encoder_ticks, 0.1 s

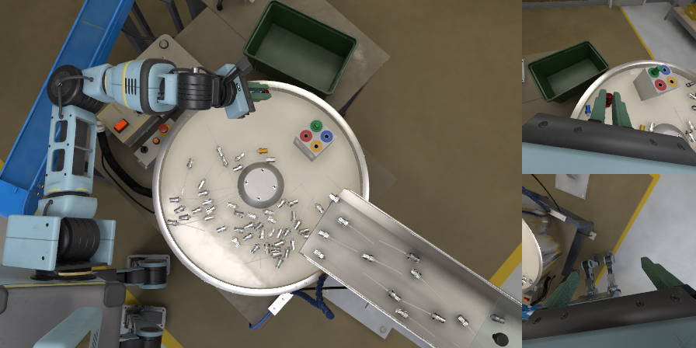R joints 162 38 -77 102 -51 115 -103, 394 -176 284, 0 0 -100, 0 -100 0, 110. L joints 145 99 -89 109 69 -70 30, 493 618 126, 67 27 -69, 34 -94 -4, 12. Torso joints 261. Base. Camera 498 290 1042, 0 14 -99, 100 5 0
3896,2480,1171,3211,1469,3358,873,110,3703,3179,1032,3293,2837,1246,2385,12,261,0,0,2048

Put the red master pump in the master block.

3895,2480,1170,3210,1468,3358,872,110,3682,3130,1046,3372,2620,1201,2628,0,260,0,0,2048
